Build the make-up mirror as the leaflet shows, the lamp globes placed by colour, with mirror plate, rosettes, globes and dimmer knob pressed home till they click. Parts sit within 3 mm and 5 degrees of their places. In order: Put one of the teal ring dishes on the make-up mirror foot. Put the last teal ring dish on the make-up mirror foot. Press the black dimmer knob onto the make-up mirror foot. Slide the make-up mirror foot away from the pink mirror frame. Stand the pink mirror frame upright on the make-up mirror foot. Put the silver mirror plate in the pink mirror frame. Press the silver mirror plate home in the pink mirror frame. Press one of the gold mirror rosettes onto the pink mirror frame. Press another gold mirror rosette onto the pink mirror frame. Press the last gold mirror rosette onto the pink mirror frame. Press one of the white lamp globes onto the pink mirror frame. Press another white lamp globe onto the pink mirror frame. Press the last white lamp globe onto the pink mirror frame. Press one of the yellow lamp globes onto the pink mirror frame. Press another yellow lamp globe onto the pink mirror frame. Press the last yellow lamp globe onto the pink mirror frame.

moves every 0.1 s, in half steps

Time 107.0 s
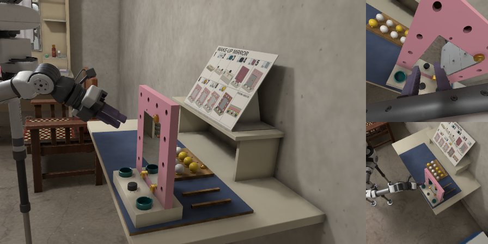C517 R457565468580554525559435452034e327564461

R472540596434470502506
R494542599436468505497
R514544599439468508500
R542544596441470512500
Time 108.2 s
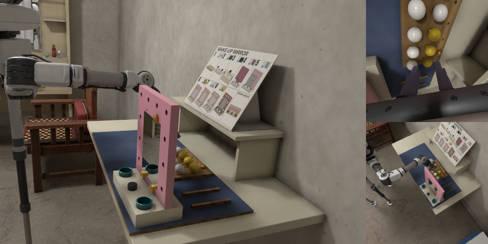C517 R500592510552585490562471573031e386535474

R609544498461460522500
R594546495467464520500
R576544495474470515500
R554536495483480510500
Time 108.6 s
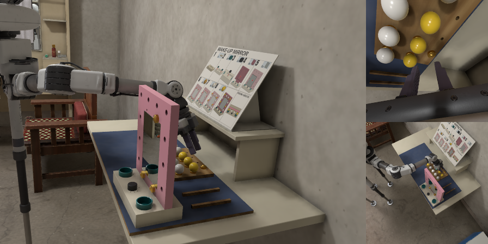C517 R519601510543588483543496590031e407540489

R533528498490488507500
R515516496
R505508496
hold
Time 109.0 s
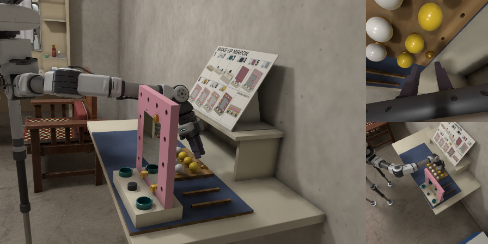C517 R522604509542589482540500592031e411543493

R500500500
R501504502
R514522505
R526542508
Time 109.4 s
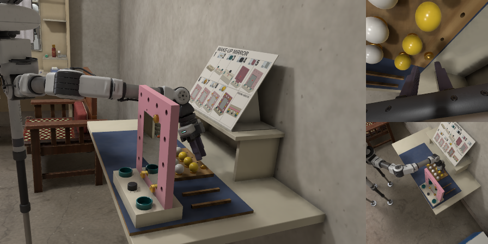C517 R523607510542589482540499591031e412544493

R525550506
R512542503498500501484
R504522499
R501508502
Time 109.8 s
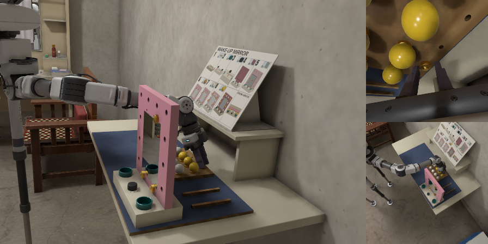C517 R526614511541589482541500591031e416549497

hold
hold
hold
R501496502502500499500
R501478502504500495500
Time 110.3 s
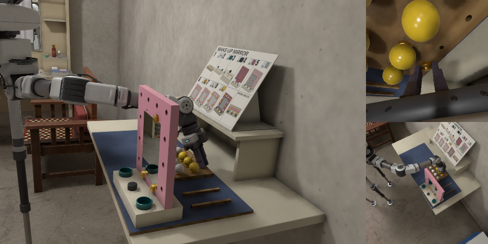C517 R526614511541589481541500591022e416549497

R500456503510502490492
R492440513525502476500
R481440522541504464500
R465440534552504459500
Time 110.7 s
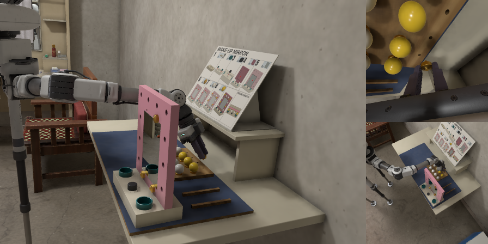C517 R524604513555583495541479589022e407546487

R450442543557504460500e403532410
R429444538560506467500e395544416
R412442526562512476500e386546425
R400446503558518487500e383538438
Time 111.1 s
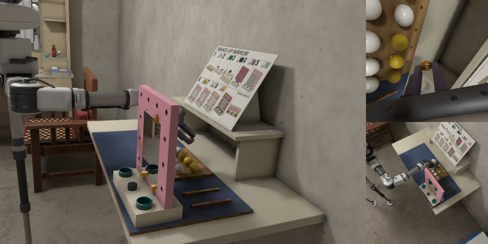C517 R510591521574564521535436568022e385553470

R393450480552522499500e382528449
R388454464544526509500e386512461
R388452454539530516500e384496469
R390458447536532518500
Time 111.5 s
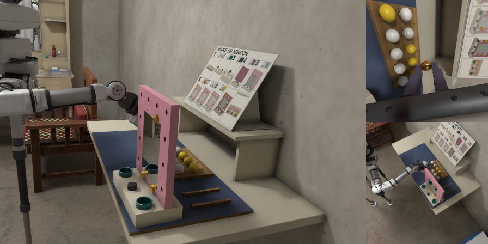C517 R487581515577558527547420536022e360556461

R396460441534532519500
R401458434538536521500
R409456428544540522500
R424458422550540520500
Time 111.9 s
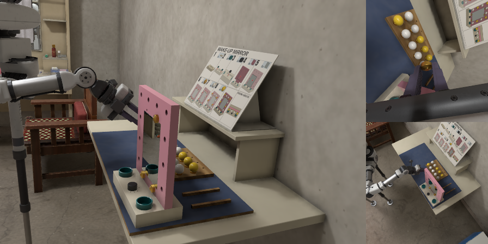C517 R466571501576561523563422499022e338554460

R442458419555540516500
R463460418558540514500
R483464418558538511500
R502468416560536510500
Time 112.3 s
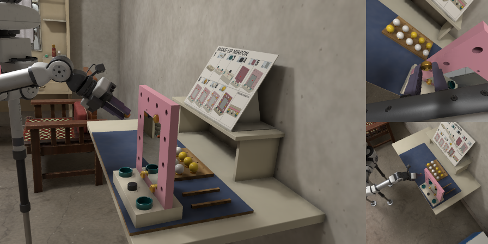C517 R458563484577559526563440451022e327557461

R515470416563534510500
R525470424563532510500
R532472436560528510500
R536478455553524510500
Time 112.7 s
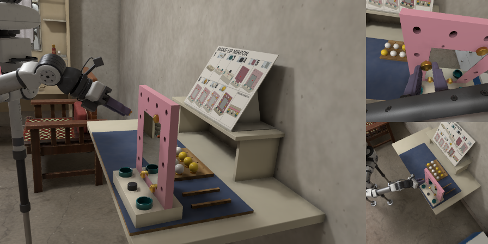C517 R462557468579551534551475418022e332559460

R538484474544520509500
R534492492530514507500
R528496501518510504500
R516498505
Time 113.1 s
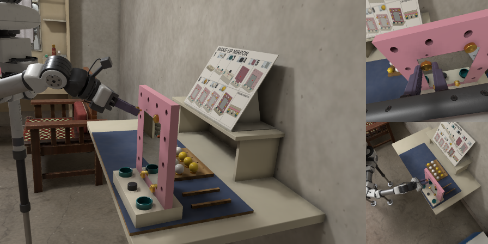C517 R469555465580547537543498410022e338558460

hold
hold
R500500500502500499500
hold
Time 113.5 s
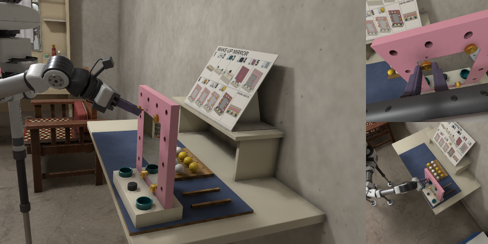C517 R470554466581546537541500409022e339558460

hold
R507500500
R513500500
R514500502
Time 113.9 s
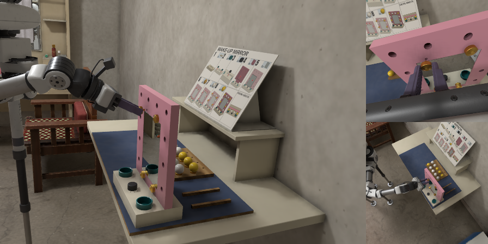C517 R471554466581545537541500409022e340558460

R511500502
R511500504
R512502506
R512502506
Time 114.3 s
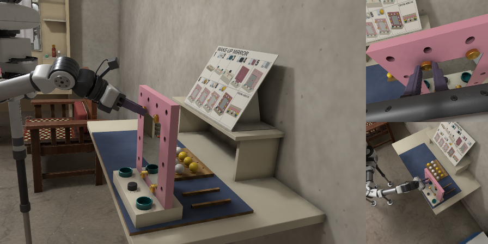C517 R474554467581545537541500409022e342558459

R511500504
R510500503
R508500504
hold
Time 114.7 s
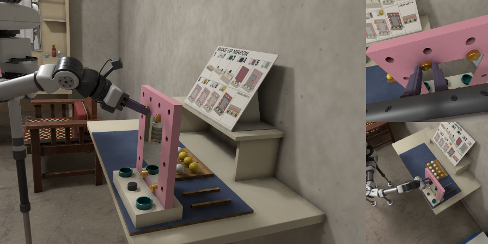C517 R476554467581545537541500409022e344557459

hold
R496502498
R488502494
hold
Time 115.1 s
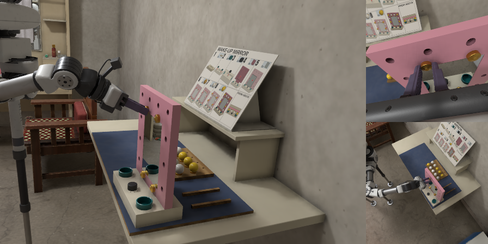C517 R475554467581545537541500409022e343557459

hold
hold
hold
R500502500500498500515
R500502500500498500507
